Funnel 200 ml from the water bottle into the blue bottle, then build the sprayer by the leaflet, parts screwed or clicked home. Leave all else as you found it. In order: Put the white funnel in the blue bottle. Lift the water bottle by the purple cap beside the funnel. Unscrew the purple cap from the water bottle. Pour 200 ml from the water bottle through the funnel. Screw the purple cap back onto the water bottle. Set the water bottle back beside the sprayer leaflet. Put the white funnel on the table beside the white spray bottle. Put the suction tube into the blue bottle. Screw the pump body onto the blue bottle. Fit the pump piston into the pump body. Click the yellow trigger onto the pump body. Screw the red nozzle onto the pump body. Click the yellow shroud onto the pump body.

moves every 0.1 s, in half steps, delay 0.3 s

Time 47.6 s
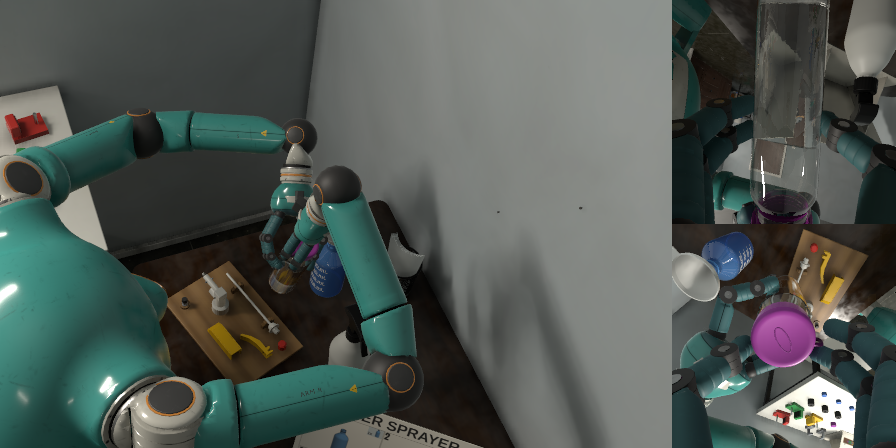C554 R524815463484597520453510412066t500459645i512545646m488539647e557785386 L521838468502556417598514512047t500534645i512470646m488471646e445815519

R505504497490566511500
R507504496486592518500
R506502499484600520500
R502500500483604523500
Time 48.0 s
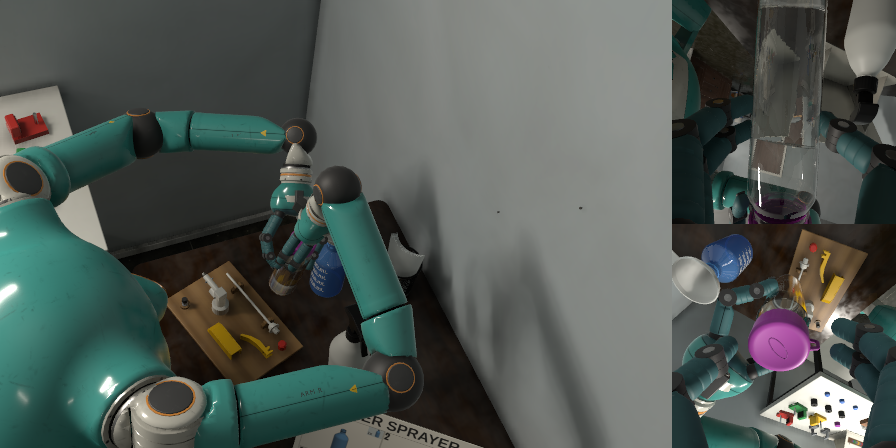C554 R524815463485597520440507420076t500453645i512546646m488546646e558785386 L521838468502556417598514512047t500534645i512469647m488471646e445815519

R500500500483604523500
R500502500484604520500e501488496
R500500498484604520500
R500498498484604520500
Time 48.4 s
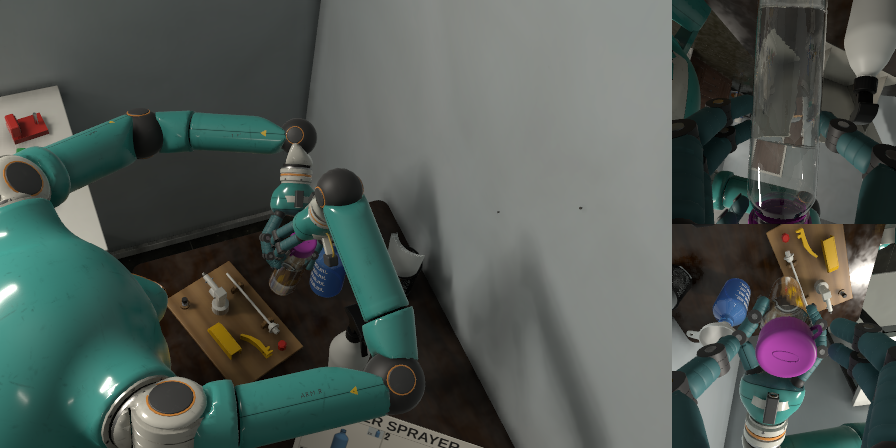C554 R525815463485597520402488484075t500454646i512545646m488545646e558784385 L521838468502556417598514512047t500534645i512469647m488471646e445815519

R500500498483604523500
R500500500483602523500
R500502500484602520500
R500500500487584515500e501488496
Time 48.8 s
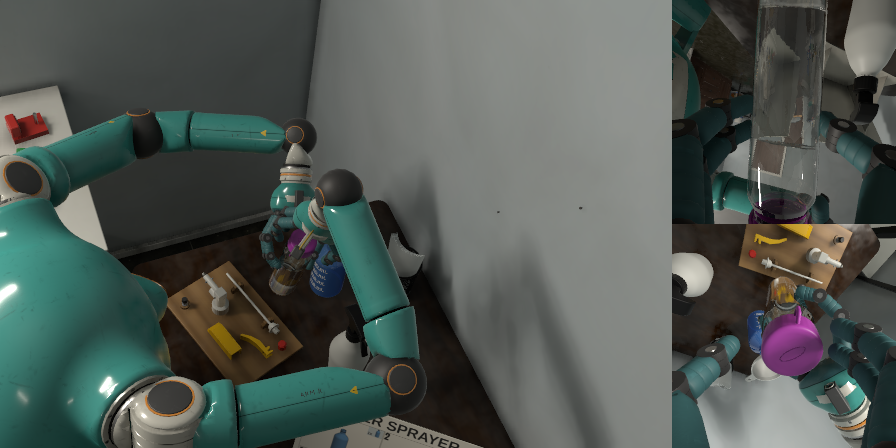C554 R525815462485597520423476560075t500454646i512545646m488545646e558782384 L521838468502556417598514512047t500534645i512469647m488471646e445815518

R500500498494544510500
hold
R500500500
Rt500501500i500496500m500496500
